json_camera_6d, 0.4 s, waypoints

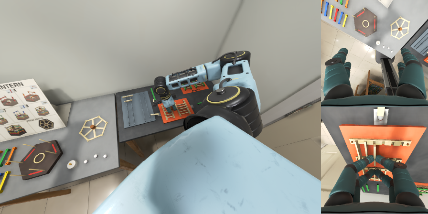R 72 13 692, 32 53 79, -27 -74 61, 0, tips 19 -7 132, 19 9 131, -19 6 130, -19 -6 131. L -520 73 251, 0 55 83, 69 -61 40, 112, tips 19 66 131, 19 -66 131, -19 -66 131, -19 66 131. Base. Head -47 57. Camera 1430, 0 -55 -84
{"right": {"position": [0.072, 0.013, 0.692], "rotation": [-0.906, 0.413, 0.095, -0.275, -0.743, 0.610], "gripper": 0.000, "thumb": [0.019, -0.007, 0.132], "index": [0.019, 0.009, 0.131], "middle": [-0.019, 0.006, 0.130], "ring": [-0.019, -0.006, 0.131]}, "left": {"position": [-0.520, 0.073, 0.251], "rotation": [-0.728, -0.573, 0.378, 0.686, -0.607, 0.401], "gripper": 0.112, "thumb": [0.019, 0.066, 0.131], "index": [0.019, -0.066, 0.131], "middle": [-0.019, -0.066, 0.131], "ring": [-0.019, 0.066, 0.131]}, "base": [0.000, 0.000, 0.000], "head": [-0.814, 0.987]}

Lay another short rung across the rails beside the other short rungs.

{"right": {"position": [0.070, 0.015, 0.695], "rotation": [-0.908, 0.406, 0.099, -0.266, -0.745, 0.612], "gripper": 0.000, "thumb": [0.019, -0.001, 0.129], "index": [0.019, 0.000, 0.128], "middle": [-0.019, 0.001, 0.128], "ring": [-0.019, -0.001, 0.128]}, "left": {"position": [-0.520, 0.073, 0.251], "rotation": [-0.728, -0.572, 0.378, 0.686, -0.607, 0.400], "gripper": 0.112, "thumb": [0.019, 0.066, 0.131], "index": [0.019, -0.066, 0.131], "middle": [-0.019, -0.066, 0.131], "ring": [-0.019, 0.066, 0.131]}, "base": [0.000, 0.000, 0.000], "head": [-0.813, 0.987]}
